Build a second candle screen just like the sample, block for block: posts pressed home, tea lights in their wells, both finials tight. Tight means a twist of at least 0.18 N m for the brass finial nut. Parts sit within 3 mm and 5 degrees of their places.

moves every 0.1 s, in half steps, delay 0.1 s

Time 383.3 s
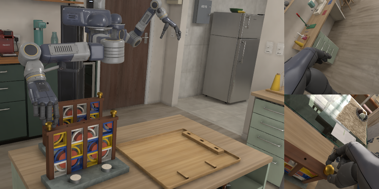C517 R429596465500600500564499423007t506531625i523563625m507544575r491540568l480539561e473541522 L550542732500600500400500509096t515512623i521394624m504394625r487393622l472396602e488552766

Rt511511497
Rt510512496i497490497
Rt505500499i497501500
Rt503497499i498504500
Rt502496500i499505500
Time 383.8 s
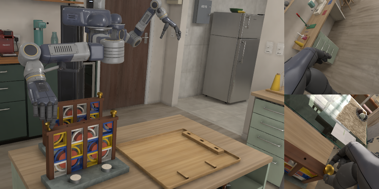C517 R429596465501600500564499423013t516527624i515566625m507544575r491540568l480539561e473541522 L550542732500600500400500509096t515512623i521394624m504394625r487393622l472396602e488552766

Rt497497500i504504500
Rt489500500i510500500
Rt484505500i515495500
Rt485508500i514492500
Rt493509500i507492500
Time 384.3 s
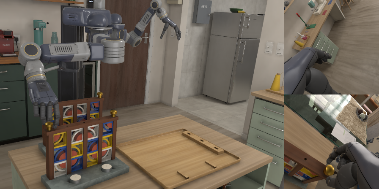C517 R429595465500600500564499423013t504527625i527567626m507544575r491540568l480539561e473541522 L550542732500600500400500509096t515512623i521394624m504394625r487393622l472396602e488552766

Rt502511499i499491498
Rt509512499i494489497
Rt511508500i494491498
Ri495493498
Rt510506499i495494498
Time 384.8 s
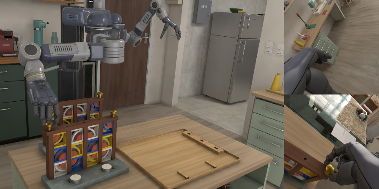C517 R429595465500600499564499423001t503535625i529559625m507544575r491540568l480539561e473541522 L550542732500600500400500509096t515512623i521394624m504394625r487393622l472396602e488552766

Rt510506498i494494497
Rt511507498i494494497
Rt512508497i493493496
Rt512509497i494492497
Rt512511497i494491497
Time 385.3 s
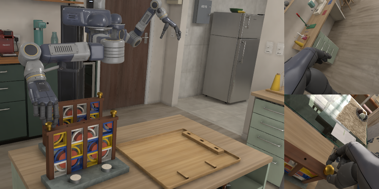C517 R429596465500600500564499423008t508531625i522563625m507544575r491540568l480539561e473541522 L550542732500600500400500509096t515512623i521394624m504394625r487393622l472396602e488552766

Ri496490497
Rt505500499i496501500
Rt503498499i498503500
Rt502496499i498505500
Rt499497500i501504500
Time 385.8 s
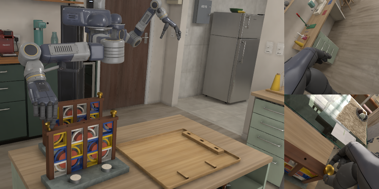C517 R429595465501600500564499423014t516527624i515567625m507544575r491540568l480539561e473541522 L550542732500600500400500509096t515512623i521394624m504394625r487393622l472396602e488552766

R498500500t492499500i507502500
Rt486503500i514497500
Rt484507500i515493500
Rt489509500i510492500
Rt498510500i502491499
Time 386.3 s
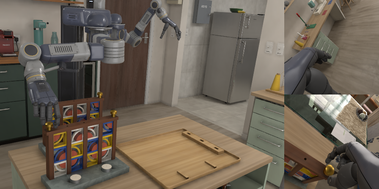C517 R429596465500600500564499423009t499530625i531564626m507544575r491540568l480539561e473541522 L550542732500600500400500509096t515512623i521394624m504394625r487393622l472396602e488552766

Rt507512499i496489498
Rt510512499i493488497
Rt511507500i495493498
Rt510506499i495493497
Rt511506499i495494497
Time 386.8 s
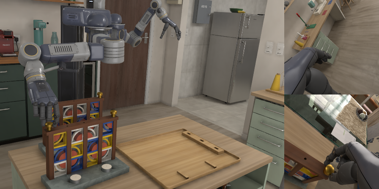C517 R429596465500600500564499423001t502535625i528559625m507544575r491540568l480539561e473541522 L550542732500600500400500509096t515512623i521394624m504394625r487393622l472396602e488552766

Rt512507498i494494497
Rt512507498i493493497
Rt513509497i493493497
Rt512510497i493492497
Rt512511497
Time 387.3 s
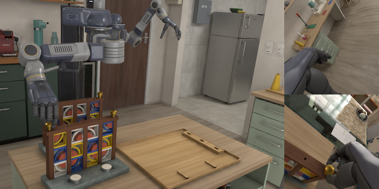C517 R429596465500600500564499423009t509530625i521563626m507544575r491540568l480539561e473541522 L550542732500600500400500509096t515512623i521394624m504394625r487393622l472396602e488552766

Ri497490497
Rt505499499i498502500
Rt503496499i499505500
Rt501496499i500505500
Rt495498500i504503500
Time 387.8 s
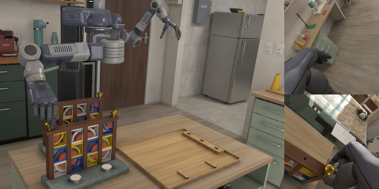C517 R429596465501600500564499423015t517526624i515568625m507544575r491540568l480539561e473541522 L550542732500600500400500509096t515512623i521394624m504394625r487393622l472396602e488552766

Rt488502500i511499500
Rt484506500i515495500
Rt486508500i513493500
Rt495509500i506492499
Rt504511499i498490498
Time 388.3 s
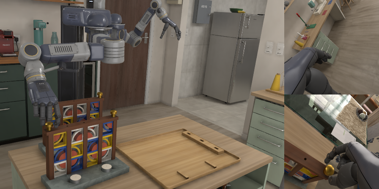C517 R429596465500600500564499423009t499531625i531564626m507544575r491540568l480539561e473541522 L550542732500600500400500509096t515512623i521394624m504394625r487393622l472396602e488552766

Rt509512499i493488497
Rt510508500
Ri495493498
Rt510506499i495494498
Rt511507498i494494497
